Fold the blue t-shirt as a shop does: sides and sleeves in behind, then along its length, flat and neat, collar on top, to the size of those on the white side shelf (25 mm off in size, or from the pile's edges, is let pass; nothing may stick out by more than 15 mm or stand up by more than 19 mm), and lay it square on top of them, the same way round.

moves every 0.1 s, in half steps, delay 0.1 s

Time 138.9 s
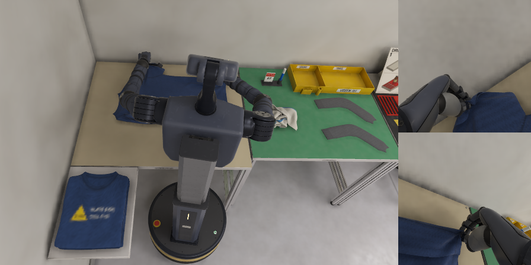C556 R573824574508598519539480590000t513545621i521557624m504555623r488553621l472555609e605765477 L449822601500591542502542409000t514462625i521448626m503449625r487453622l472451610e439775481

hold
hold
hold
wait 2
L500490493497498502500
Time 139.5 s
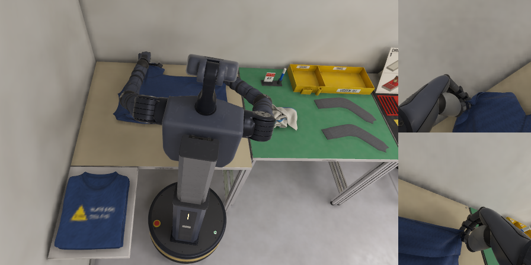C556 R573824574508598519539479590000t513545621i521557624m504555623r488553621l472555609e605765477 L449821601500591542502542409000t514462625i521448626m503449625r487453622l472451610e439775481

L499482484494498502500
L497482475488498501500
L496486469483500500500
L499492464480502499500e468488493
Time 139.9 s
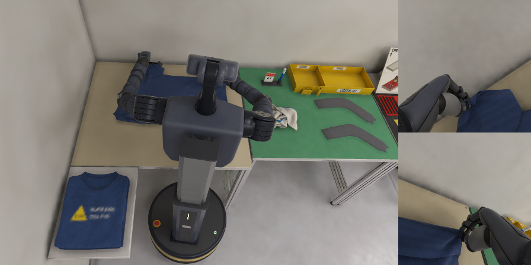C556 R573824574508598519539479590000t513545621i521557624m504555623r488553621l472555609e605765477 L448818597498593536503536407000t514462625i521448626m503449625r487453622l472451610e436776479

L500502461477500499500
L498512462477500499500
L499520464477500499500
L500524468478500500500
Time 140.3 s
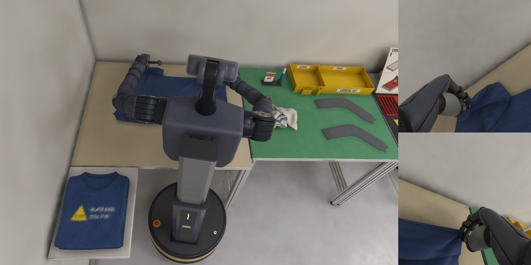C556 R573824574508598519539479590000t513545621i521557624m504555623r488553621l472555609e605765477 L448820588499598520503520402000t514462625i521448626m503449625r487453622l472451610e430774477

L502526474481500501500
L500524483486500500500
L501522487489500498500
L500516493492500498500t502484494i499509496m501502498r500497500l500497500
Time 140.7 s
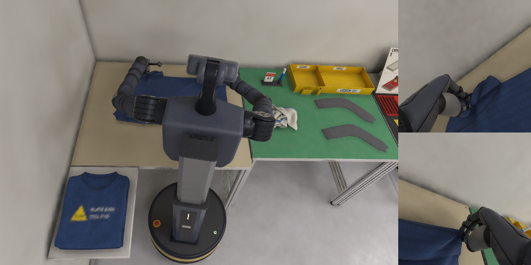C556 R573824574508598519539479590000t513545621i521557624m504555623r488553621l472555609e605765477 L448825583499600507503507400000t514462625i521448626m503450625r487453622l472451610e430774477

Rt503506498 L501508497t501492497i500503498m501499499r500495500l499495500
L500502500497500499500t501507499i500490500m501488500r500486500l499483501
Lt501509499i500485500m500487500r500489500l500483500
Lt501510499i500484499m500487500r501493499l501489500
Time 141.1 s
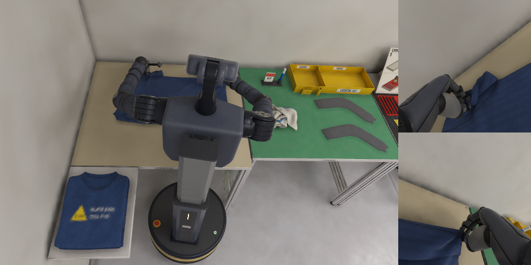C556 R573824574508598519539479590000t513545621i521557624m504555623r488553621l472555609e605765477 L448827582500600503503503400005t515464624i521445626m504443625r487444622l471440610e431773478

Lt500506500i500492499m500495501r500494500l501496499
L500498500t500501500i500499499r500495500
Lt500504500i500498500m500497500r500492500l501495499
L500498500t500505500i500496500m500495499r500493500l501494500
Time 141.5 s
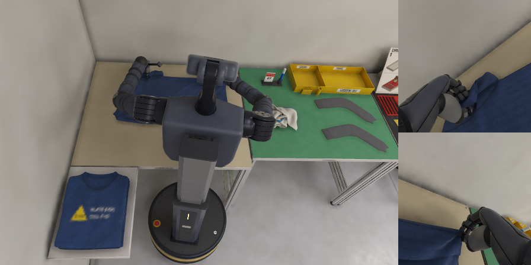C556 R573824574508598519539479590000t513545621i521557625m504555623r488553621l472555609e605765477 L448827582500600503503503400022t515472624i521434625m504435626r488436621l472433609e431773478

L500496500
L500494500m500498500l500498500
L500492500
L499482498
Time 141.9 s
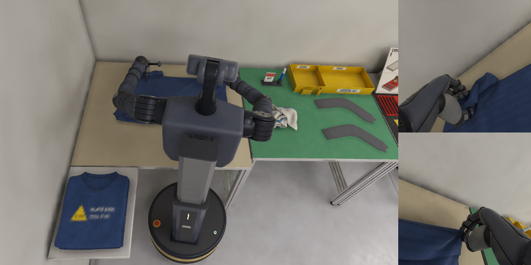C556 R573824574508598519539479590000t513545621i521557625m504555623r488553621l472555609e605765477 L448826582500600504503504400031t515477624i521430625m504430625r488430621l473427609e431773478

L498468497
L497454492
L496444488
L493438473
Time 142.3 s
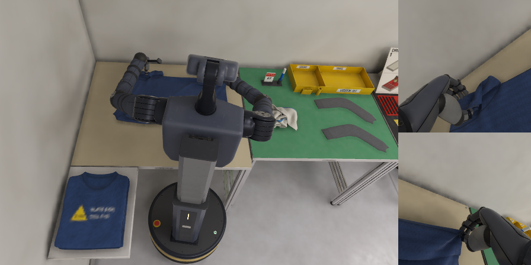C556 R573824574508598519539479590000t513545621i521557625m504555623r488553621l472555609e605765477 L448818581500600504503504400032t515477624i521430625m504430625r488430621l473427609e428772477

L492438464
L493462473
hold
hold
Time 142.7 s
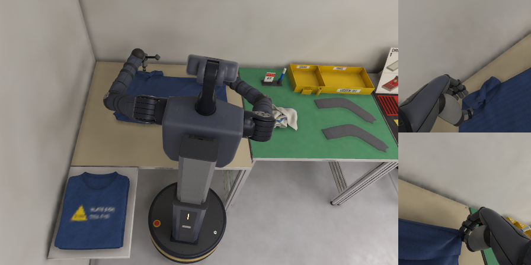C556 R573824574508598519539479590000t513545621i521557625m504555623r488553621l472555609e605765477 L446808575500600504503504400032t515477624i521430625m504430625r488430621l473427609e421770473

hold
hold
L502498499
L499496488
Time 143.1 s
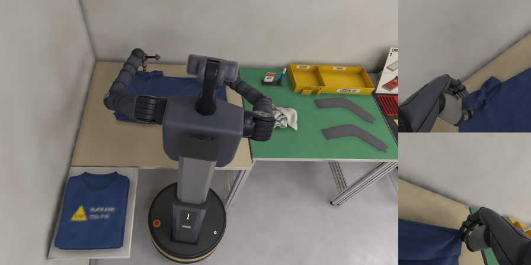C556 R573824574508598519539479590000t513545621i521557625m504555623r488553621l472555609e605765477 L446808575500600503503503400032t515477624i521430625m504430625r488430621l473427609e421769473

L495492472498502501500
L489488456e464490469
L487484443
R499498498 L486486434497500499500
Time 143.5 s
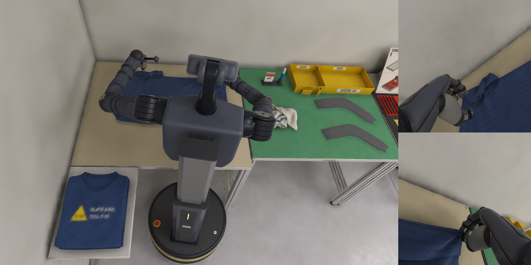C556 R573824574508598519539479590000t513545621i521557625m504555623r488553621l472555609e605765477 L445806568499600503502503400032t515477624i521430625m504430625r488430621l473427609e417769469

L484486428
L484488424496500501500
L483492422494500499500
L481496420
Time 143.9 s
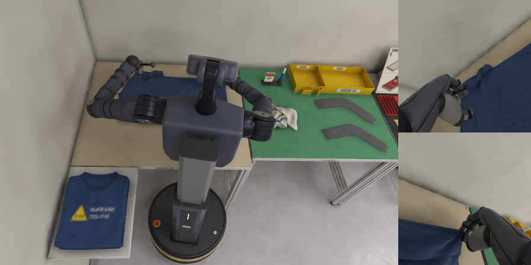C556 R573824574508598519539479590000t513545621i521557625m504555623r488553621l472555609e605765477 L441803552499600501502501400032t515477624i521430625m504430625r488430621l473427609e406765457

L482498418496500501500
L483500419494500499500
L481502423494500499500e453414450
L485502435e462410463
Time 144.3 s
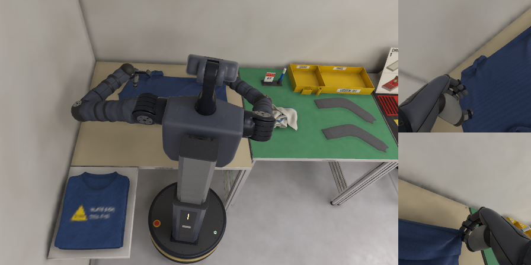C556 R573824574508598519539479590000t513545621i521557625m504555623r488553621l472555609e605765477 L437803534500600499502499400032t515477624i521430625m504430625r488430621l473427609e396754444

L489500452496500501500e476418483
L495502465e483424493
L498502470497502499500e494486477
L493504466497500499500e500540451
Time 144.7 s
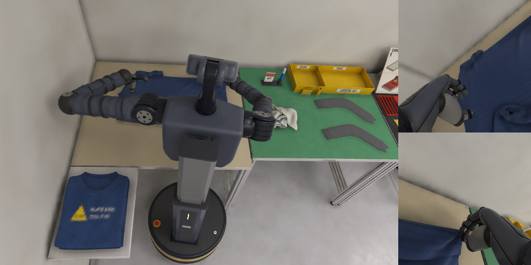C556 R573824574508598519539479590000t513545621i521557625m504555623r488553621l472555609e605765477 L436803524499600496502496400032t515477624i521430625m504430625r488430621l473427609e389735438

L485506457497498499500e505550441
L488502465
hold
hold
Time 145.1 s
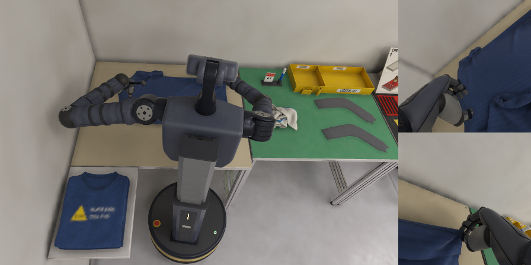C556 R573824574508598519539479590000t513545621i521557625m504555623r488553621l472555609e605765477 L434804516500600495502495400032t515477624i521430625m504430625r488430621l473427609e390744427

hold
hold
hold
L509502496m500499500r500499500
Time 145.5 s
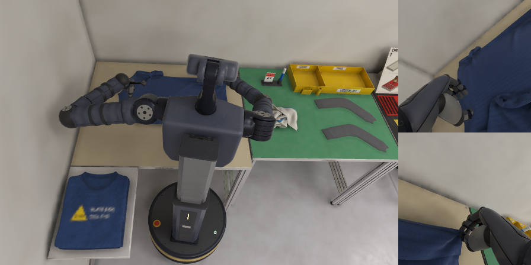C556 R573824574508598519539479590000t513545621i521557625m504555623r488553621l472555609e605765477 L434804517500600495502495400032t515477624i521430625m504430625r488430621l473427609e390744427

L521504495t500501500i500499500l500499500
L528508495
L532512493t500501500i500499500m500499500r500499500
L533516492499500498500i500499500l500499500e500496522
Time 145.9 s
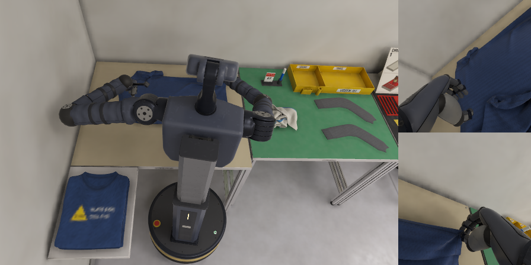C556 R573824574508598519539479590000t513545621i521557625m504555623r488553621l472555609e605765477 L438806515500600495502495400033t515477624i521429625m504429625r488429621l473426609e390743429

L532518490t500501500m500499500r500499500l500499500e504506519
L529520492e508522512
L527522493
L523524494
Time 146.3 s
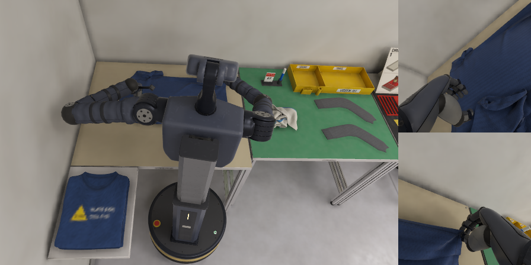C556 R573824574508598519539479590000t513545621i521557625m504555623r488553621l472555609e605765477 L445810514500600494502494400035t515478624i521428625m504428625r488428622l472426609e391745433

L520526494
L515524494503500501500
L511520498
L505512497
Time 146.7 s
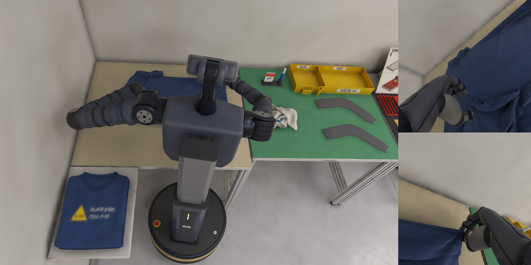C556 R573824574508598519539479590000t513545621i521557625m504555623r488553621l472555609e605765477 L449815513500600496502496400035t515478624i521428625m504428625r488427622l472426609e393753432

L502504499
hold
hold
L504514499t500505500i500495500m500495500r500495500l500495500
L509530499t500506500
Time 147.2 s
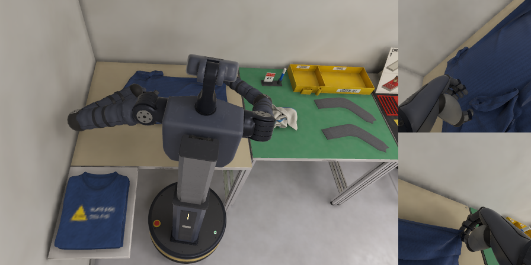C556 R573824574508598519539479590000t513545621i521557625m504555623r488553621l472555609e605765477 L449816513500600496502496400035t515478624i521428625m504428625r488427622l472426609e394755432

L509536499l500496500
L507534500i500498500
L504532499498500501500m500499500r500499500
L503528501
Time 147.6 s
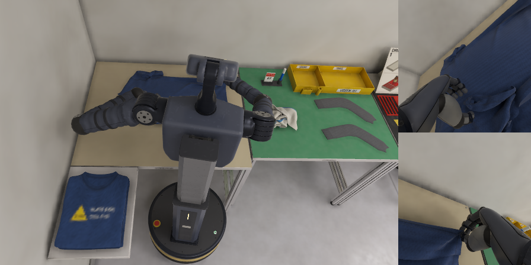C556 R573824574508598519539479590000t513545621i521557625m504555623r488553621l472555609e605765477 L451824512500600496502496400045t515484624i521423625m504423625r488423622l472421609e397762431

L502522499
L502516499t500497500i500503500m500503500r500503500l500502500
L500508500502500499500t501495500i500502500m500501500
Lt500497500i500502500m500503500r500503500l500503500
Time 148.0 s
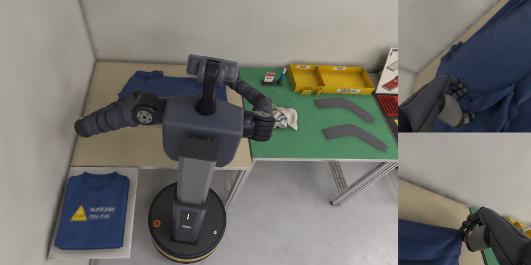C556 R573824574508598519539479590000t513545621i521557625m504555623r488553621l472555609e605765477 L451829512500600495502495400045t515484624i521423625m504423625r488423622l472421609e399765430

L500500500t500498500m500501500r500505500l500505500
Lt500494499i500504500m500502500r500505500l500505500
L500500500503500501500t500496500m500505500r500505500l500505500
Lt500497500i500504500r500505500l500505500
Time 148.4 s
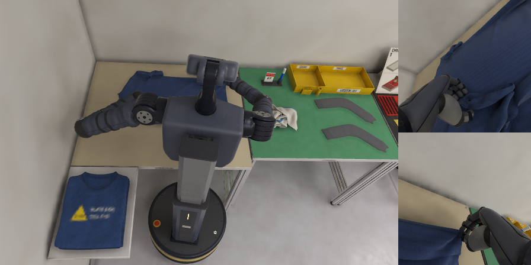C556 R573824574508598519539479590000t513545621i521557625m504555623r488553621l472555609e605765477 L451829512500600496502496400038t515479624i521426625m504426625r488428622l472426609e399765430

Lt500498500i500504500m500505500
L500500500502500499500t500497500i500504500m500505500r500505500l500505500
Li500504500m500505500
L500500500503500501500t500493500i500504500m500505500r500505500l500505500
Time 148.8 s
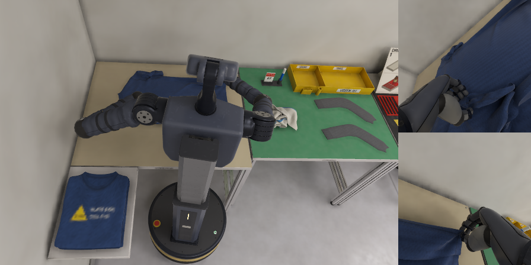C556 R573824574508598519539479590000t513545621i521557625m504555623r488553621l472555609e605765477 L451829513500600497502497400028t515475624i521431625m504432625r488434622l472432609e399765429

Lt500497500i500504500m500505500r500504500l500504500
Lt500494500i500508500m500505500r500505500l500505500
L501498502503500501500t500497500i500504500m500505500r500504500l500504500
Lt500497500i500505500m500505500r500505500l501506500
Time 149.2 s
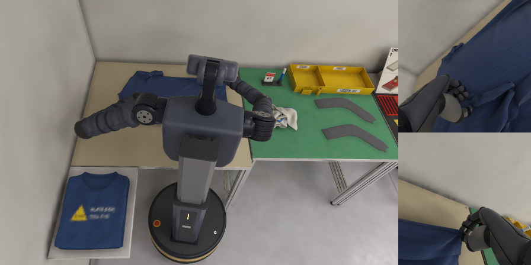C556 R573824574508598519539479590000t513545621i521557625m504555623r488553621l472555609e605765477 L451829513500600499502499400017t515470624i521437625m504438625r488439622l472437609e399765429

Lt500497500i500505500m500505500r500505500l501506500
Lt500496500m500505500r500505500l500506500
Li500505500m500505500r500505500l500505500
Lt500496500i500505500m500505500r500505500l500505500
